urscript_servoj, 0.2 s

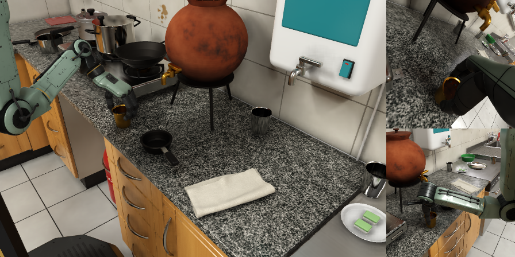R joints -31 -14 121 -38 -101 76, 404 52 57, 0 0 -100, 57 -82 0, 54, tips 20 19 149, 27 91 150, 5 92 150, -16 86 145. Torso joints 763. Camera -60 -937 679, 53 65 -55, 77 -63 0
servoj([-0.5373, -0.2402, 2.1088, -0.6578, -1.7645, 1.3330])
rq_move(136)
set_thumb([0.020, 0.019, 0.149])
set_index([0.027, 0.091, 0.150])
set_middle([0.005, 0.092, 0.150])
set_ring([-0.016, 0.086, 0.145])
set_torso([0.763])

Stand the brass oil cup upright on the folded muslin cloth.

servoj([-0.5372, -0.2402, 2.1100, -0.6576, -1.7654, 1.3323])
rq_move(168)
set_thumb([0.021, 0.038, 0.146])
set_index([0.027, 0.078, 0.148])
set_middle([0.005, 0.084, 0.149])
set_ring([-0.016, 0.085, 0.145])
